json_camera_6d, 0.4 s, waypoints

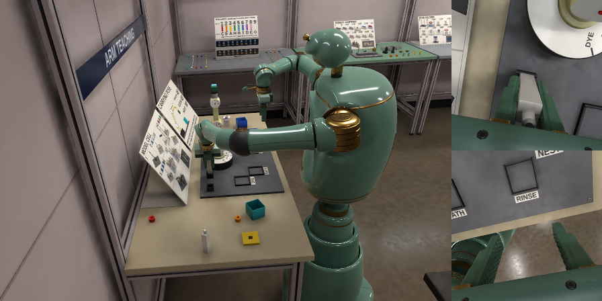R 180 -169 1632, 4 87 50, -4 -49 87, 63. L -75 66 1510, 4 71 70, 100 -7 1, 20. Base. Camera 1727, -5 -87 -50
{"right": {"position": [0.180, -0.169, 1.632], "rotation": [-0.998, 0.056, -0.019, -0.044, -0.494, 0.868], "gripper": 0.063}, "left": {"position": [-0.075, 0.066, 1.510], "rotation": [-0.056, -0.698, 0.714, 0.998, -0.065, 0.015], "gripper": 0.020}, "base": [0.000, 0.000, 0.000]}

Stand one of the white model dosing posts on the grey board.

{"right": {"position": [0.180, -0.169, 1.632], "rotation": [-0.998, 0.057, -0.019, -0.044, -0.494, 0.868], "gripper": 0.063}, "left": {"position": [-0.075, 0.068, 1.514], "rotation": [-0.061, -0.692, 0.719, 0.997, -0.072, 0.016], "gripper": 0.010}, "base": [0.000, 0.000, 0.000]}
